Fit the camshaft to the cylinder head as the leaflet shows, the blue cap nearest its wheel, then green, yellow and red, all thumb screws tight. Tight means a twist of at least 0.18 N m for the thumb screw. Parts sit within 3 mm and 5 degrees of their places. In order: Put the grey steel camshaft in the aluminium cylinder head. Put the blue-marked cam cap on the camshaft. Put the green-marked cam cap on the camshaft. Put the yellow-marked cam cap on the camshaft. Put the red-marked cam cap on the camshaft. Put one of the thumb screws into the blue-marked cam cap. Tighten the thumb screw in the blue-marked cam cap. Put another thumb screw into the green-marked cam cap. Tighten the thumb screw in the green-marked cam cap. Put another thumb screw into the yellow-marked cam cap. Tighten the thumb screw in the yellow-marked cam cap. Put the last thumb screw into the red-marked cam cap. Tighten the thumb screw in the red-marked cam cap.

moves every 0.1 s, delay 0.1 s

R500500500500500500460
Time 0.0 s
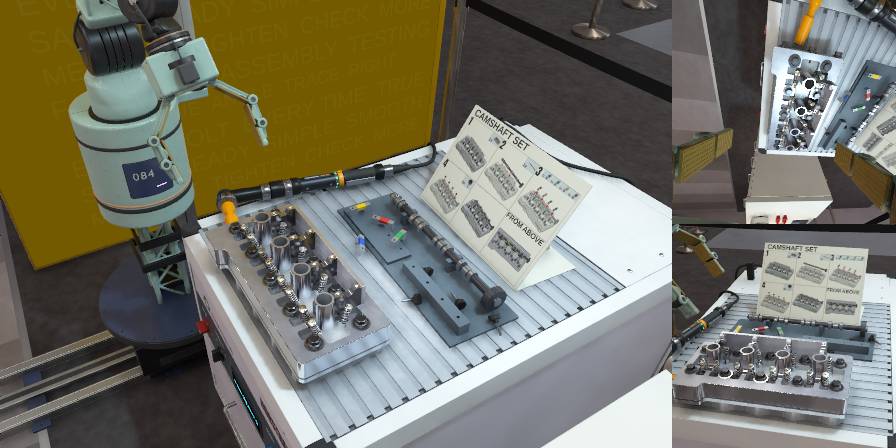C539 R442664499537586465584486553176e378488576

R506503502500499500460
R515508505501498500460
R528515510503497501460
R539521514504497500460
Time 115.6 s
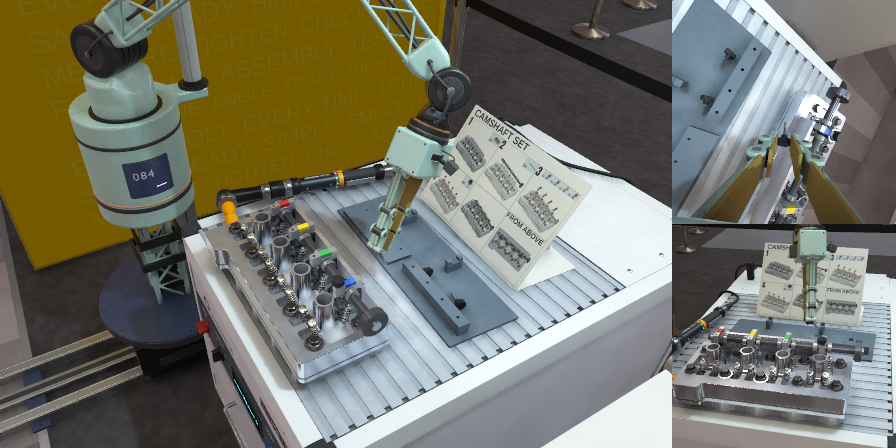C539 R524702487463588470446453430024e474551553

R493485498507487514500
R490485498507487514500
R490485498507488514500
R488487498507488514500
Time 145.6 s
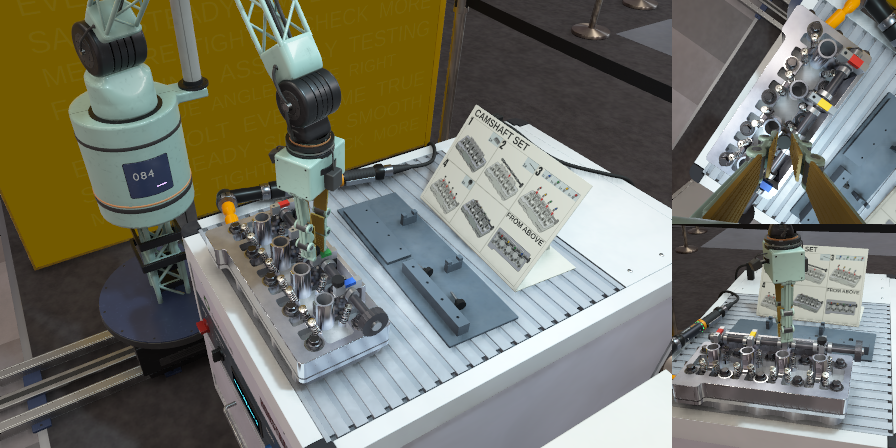C539 R487701480500600500555500584024e433526533

R500503500500499500510
R500503500500499500507
hold
hold
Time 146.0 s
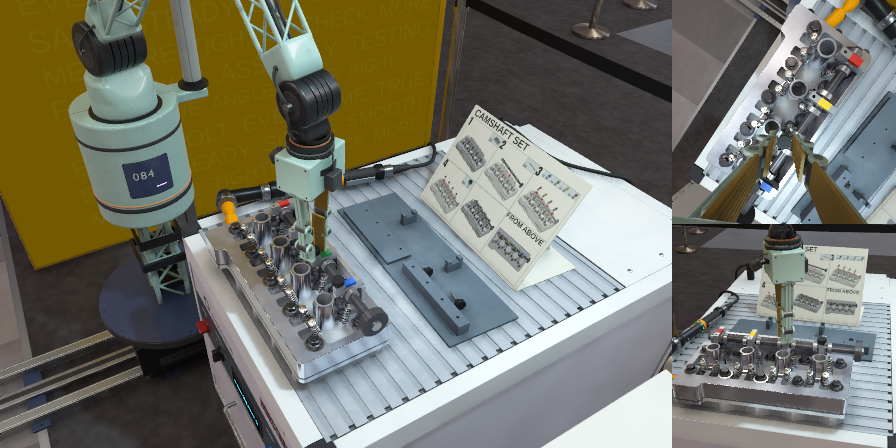C539 R488702480500600500555500583035e434526533

hold
R500500500500488500500
R500500500500471500500
R500500500500460500500
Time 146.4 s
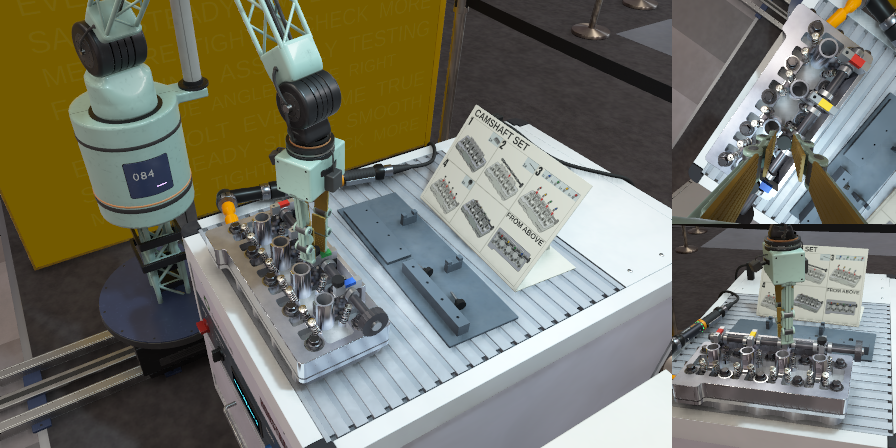C539 R488702480500600500551500586032e434526533

R500500500500458500500
R500499500500458500500
R500499500500458500500
R500500500500457500500
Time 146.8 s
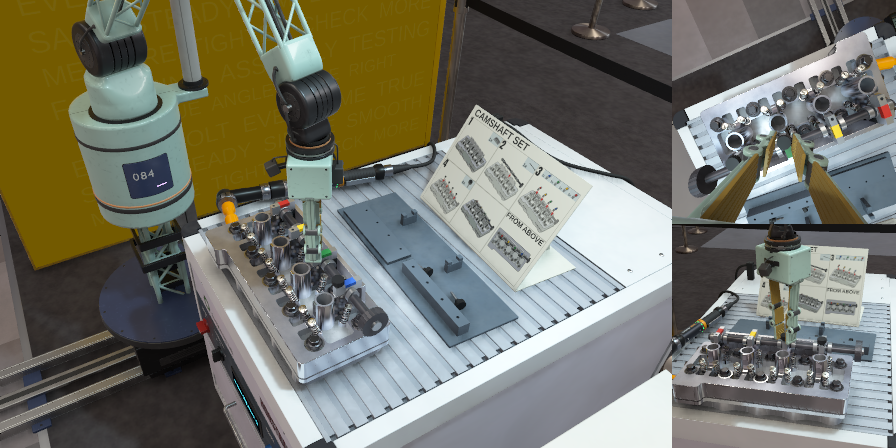C539 R488702480500600500502500600032e434526533

R500500500500457500500
R500500500500458500500
R500499500500458500500
R500500500500458500500
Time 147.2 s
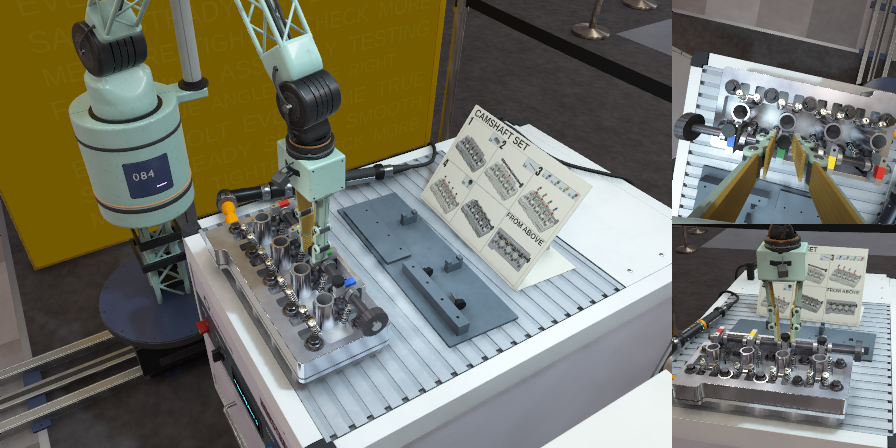C539 R488702480500600500444500583032e434526533

R500500500500458500500
R500500500500458500500
R500500500500458500500
R500500500500457500500
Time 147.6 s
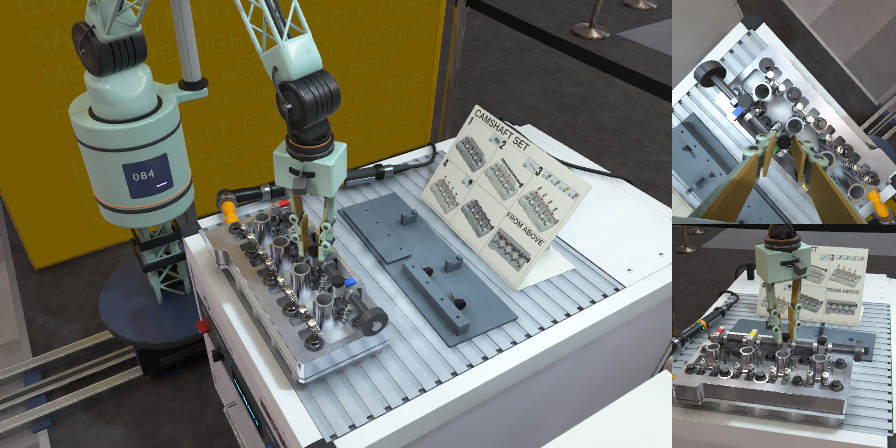C539 R488701480500600500407500537032e434526533

R500500500500457500500
R500499500500458500500
R500499500500458500500
R500500500500458500500
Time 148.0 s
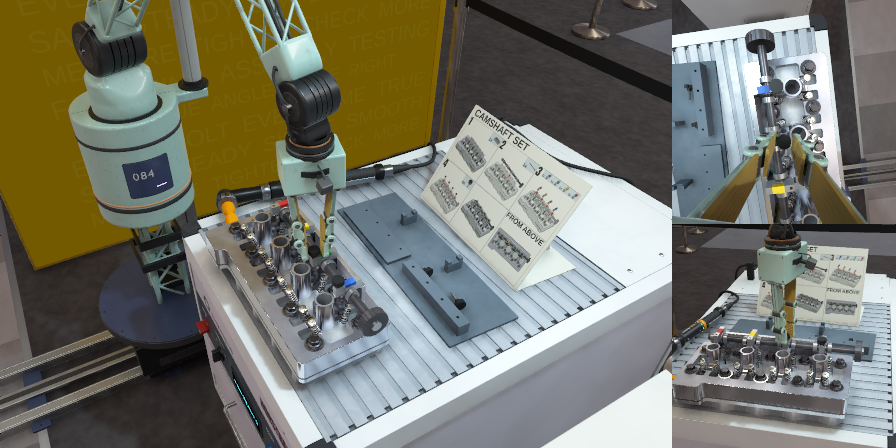C539 R488701480500600500405500469032e433526533

R500500500500458500500
R500500500500458500500
R500499500500458500500
R500500499500458500500
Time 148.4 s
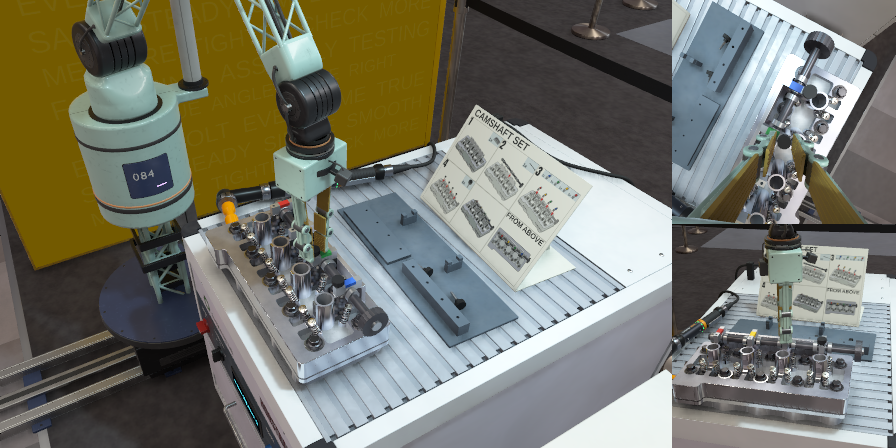C539 R488701480500600500434500425032e433526533

R500500499500457500500
R500500500499457500500
R500500500499458500500
R500499501500458500500
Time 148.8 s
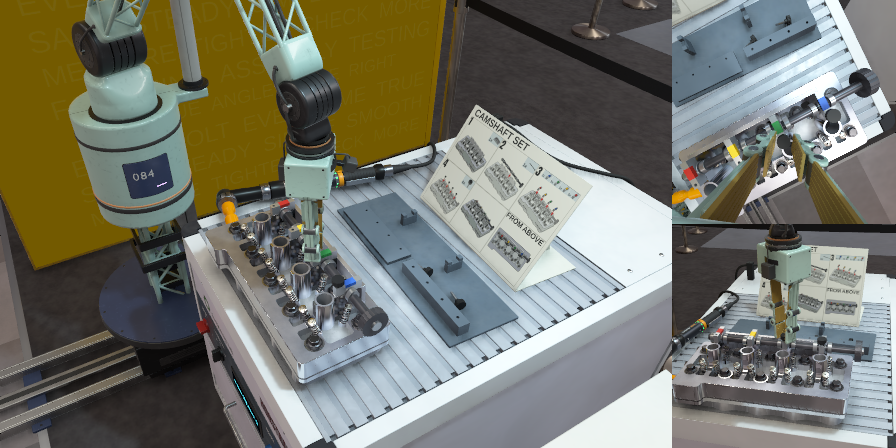C539 R488701480500600500497500400032e433526533

R500500500500458500500
R500500500500458500500
R500500500500458500500
R500500500500458500500
